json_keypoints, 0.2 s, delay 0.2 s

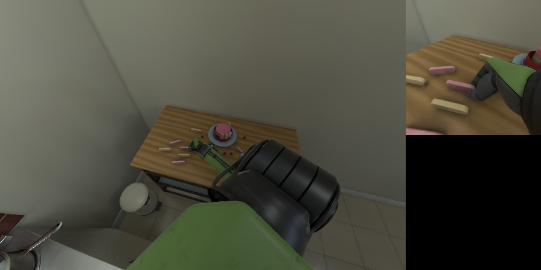R 490 -299 896, 38 33 -87, 66 -75 0, 3, tips 15 32 125, 16 58 126, 6 44 68, -10 42 60. Base. Camera 102 -50 1689, 42 -39 -82, -68 -73 0
{"arm": {"points": [444.5, -338.1, 999.8, 482.1, -289.9, 895.9, 497.5, -307.5, 895.9], "thumb": [14.5, 32.2, 125.1], "index": [16.1, 57.6, 126.3], "middle": [6.0, 43.7, 67.7], "ring": [-10.3, 41.9, 60.5]}, "base": [0.0, 0.0, 0.000]}

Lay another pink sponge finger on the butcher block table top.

{"arm": {"points": [435.6, -363.2, 1049.9, 458.7, -323.0, 937.8, 482.4, -349.4, 938.8], "thumb": [14.5, 25.7, 124.1], "index": [15.2, 68.0, 125.2], "middle": [6.0, 43.7, 72.7], "ring": [-10.3, 40.9, 64.5]}}
